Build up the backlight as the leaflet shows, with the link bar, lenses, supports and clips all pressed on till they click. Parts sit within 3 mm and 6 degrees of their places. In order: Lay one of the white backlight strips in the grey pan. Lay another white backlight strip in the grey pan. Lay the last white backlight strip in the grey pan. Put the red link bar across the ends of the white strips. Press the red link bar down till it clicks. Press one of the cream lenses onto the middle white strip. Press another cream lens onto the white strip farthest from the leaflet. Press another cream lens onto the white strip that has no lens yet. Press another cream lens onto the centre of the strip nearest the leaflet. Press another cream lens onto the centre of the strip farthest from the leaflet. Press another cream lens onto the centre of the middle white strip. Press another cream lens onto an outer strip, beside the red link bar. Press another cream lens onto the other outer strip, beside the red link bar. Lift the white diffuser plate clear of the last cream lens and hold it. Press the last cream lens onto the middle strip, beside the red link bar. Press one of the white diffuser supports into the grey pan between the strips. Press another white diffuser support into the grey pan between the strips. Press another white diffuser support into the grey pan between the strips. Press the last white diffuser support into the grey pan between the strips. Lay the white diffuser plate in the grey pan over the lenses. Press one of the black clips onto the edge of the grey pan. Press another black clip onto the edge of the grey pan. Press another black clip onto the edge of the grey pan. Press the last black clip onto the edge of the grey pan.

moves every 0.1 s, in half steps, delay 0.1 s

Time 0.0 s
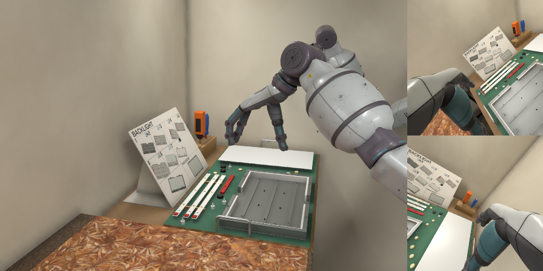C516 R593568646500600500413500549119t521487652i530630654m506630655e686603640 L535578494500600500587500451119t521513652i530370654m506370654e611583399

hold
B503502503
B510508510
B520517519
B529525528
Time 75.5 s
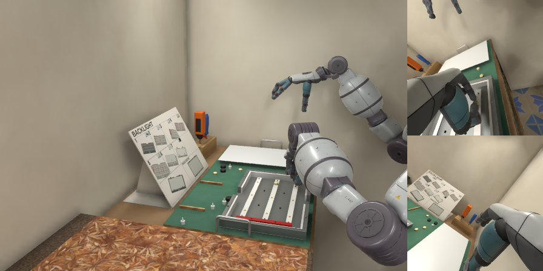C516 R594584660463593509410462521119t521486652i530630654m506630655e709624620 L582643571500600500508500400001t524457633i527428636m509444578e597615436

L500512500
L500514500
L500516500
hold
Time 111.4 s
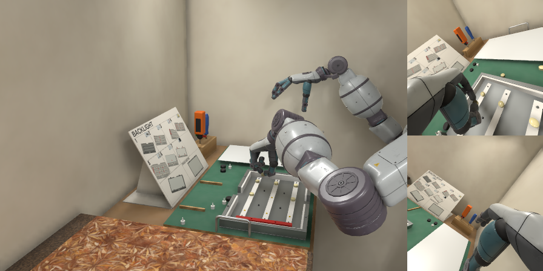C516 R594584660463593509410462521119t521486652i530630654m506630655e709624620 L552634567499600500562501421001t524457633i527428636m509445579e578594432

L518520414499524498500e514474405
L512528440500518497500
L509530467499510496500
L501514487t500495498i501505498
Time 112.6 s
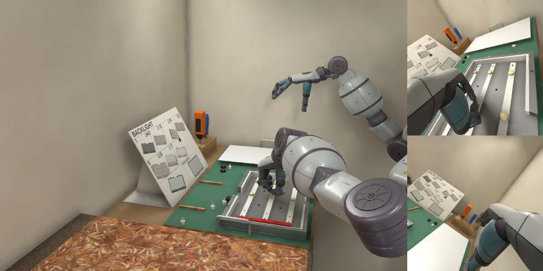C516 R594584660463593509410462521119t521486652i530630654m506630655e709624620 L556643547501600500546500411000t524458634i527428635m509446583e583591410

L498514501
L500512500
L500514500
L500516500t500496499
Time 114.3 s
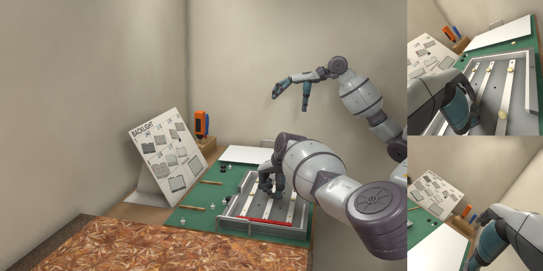C516 R594584660463593509410462521119t521486652i530630654m506630655e709624620 L556646547500600500546500411002t524458633i528428635m509445579e584592410

Lt500502500i500498500
Lt500504500i500496500
hold
Lt500501500i499497500m500501506
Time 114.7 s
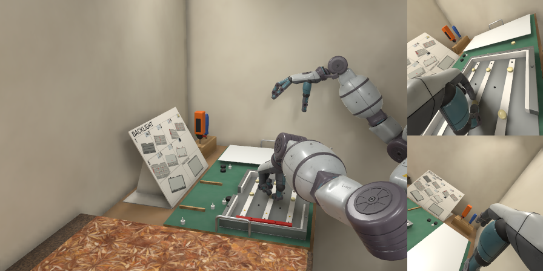C516 R594584660463593509410462521119t521486652i530630654m506630655e709624620 L556646547500600500546500411005t524461633i527425635m509445579e584592410

Lm500502509
L500486500m500501510
L501462502500498500500m500500507
L511446519500492500500m499499505
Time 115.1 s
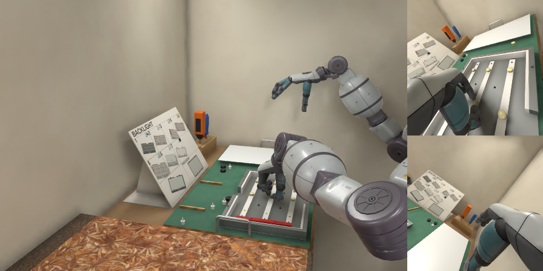C516 R594584660463593509410462521119t521486652i530630654m506630655e709624620 L556645547500600500546500411007t524462633i526423635m509447588e584592410

L529448548500482500500
L546464575500474500500e489524581
L553480590498470501500m500500501
L557492595498468501500
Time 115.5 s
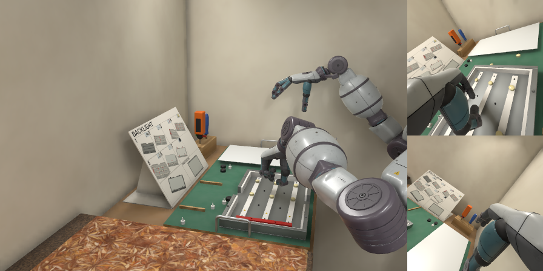C516 R594584659463593509410462521119t521486652i530630654m506630655e709624620 L561635556501600501556500417007t524462633i526422635m508446592e582594420

L560500595498466501500
L560500595498464501500e516542631
L559498598498464501500e521534634
L559500598500466503500e530530636
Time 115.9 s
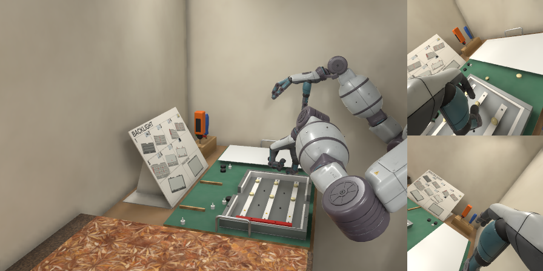C516 R594584660463593509410462521119t521486652i530630654m506630655e709624620 L573634576501600500575499434007t524462633i526422635m508446593e584603445

L561500597500466503500e538524634
L560508595498466501500e545520633
L558516596498468501500e551516628
L550530582500474503500e551514604
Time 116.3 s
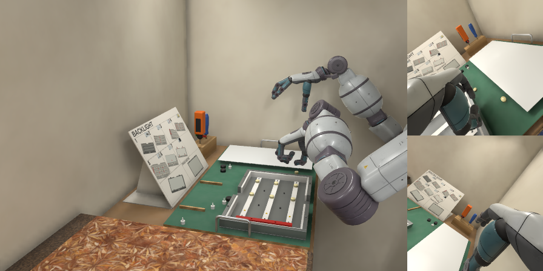C516 R594583660463593509410462521119t521486652i530630654m506630655e709624620 L585634596501600500589499455007t524462633i526422635m508446593e591608473

L535542556500480503500e536508565
L517540527500488503500e515498531
L506522508e501498509
Le498498501
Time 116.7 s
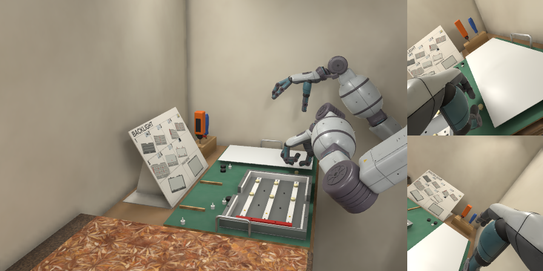C516 R594584660463593509410462521119t521486652i530630654m506630655e709624620 L593642609500600499595500469007t524462633i526422635m508446593e599610489

L502502499502500499500
hold
L500508500
L498520501
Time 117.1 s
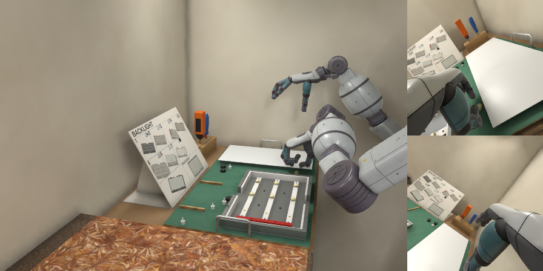C516 R594584660463593509410462521119t521486652i530630654m506630655e709624620 L593642609500600500595500469007t524462633i526422635m508446593e599610489

L500526500
R500500500 L500524500
L499518498
L500514500
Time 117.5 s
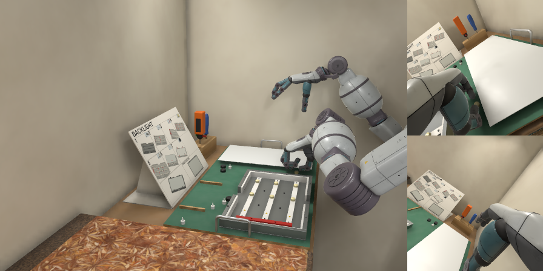C516 R594584660463593509410462521119t521486652i530630654m506630655e709624620 L593647609500600500595500469007t524462633i526422635m508446593e600611488

hold
L500502500
hold
hold
hold
